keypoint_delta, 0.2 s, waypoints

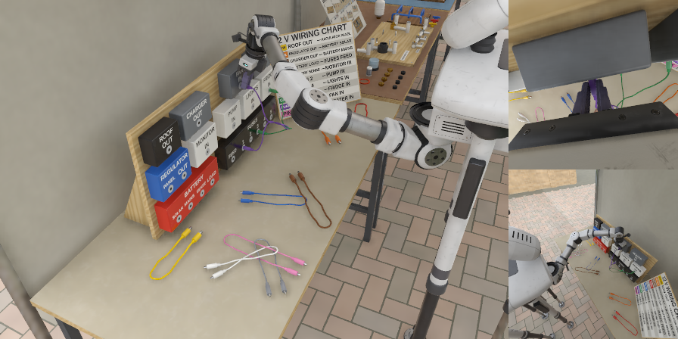R -62 728 1426, -29 95 14, 45 0 89, 12. Base. Camera 1051, -3 61 79, 100 4 0

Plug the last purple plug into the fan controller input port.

R497500502504500512493500491 B500500500
